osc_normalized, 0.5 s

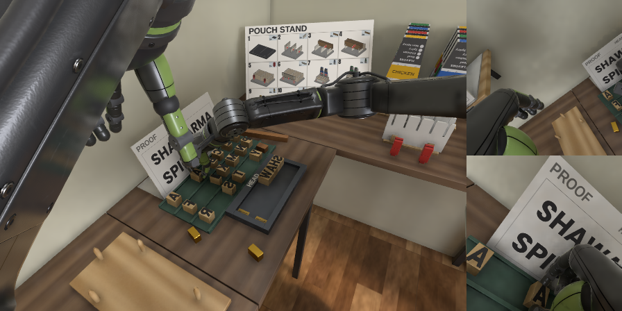R 623 -119 31, 5 0 -100, 100 -1 5, 14, tips 15 28 124, 15 68 125, 6 44 72, -10 40 64, -21 39 58. L 448 116 352, 0 0 -100, -100 0 0, 96, tips 15 12 123, 21 -106 124, 4 -106 125, -13 -107 122, -28 -104 102. Base. Camera 240 256 514, 44 -63 -64, -85 -52 -7

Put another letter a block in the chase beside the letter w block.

[-0.014, 0.000, 0.165, 0.000, 0.000, 0.000, 1.00, 0.001, 0.021, -0.006, 0.004, -0.027, -0.008, 0.002, 0.001, -0.024, 0.001, 0.000, -0.022, -0.003, 0.005, -0.010, 0.000, 0.000, 0.000, 0.000, 0.000, 0.000, -1.00, 0.000, 0.000, 0.000, 0.000, 0.000, 0.000, 0.000, 0.000, 0.000, 0.000, 0.000, 0.000, 0.000, 0.000, 0.000, 0.000, 0.000, 0.000]
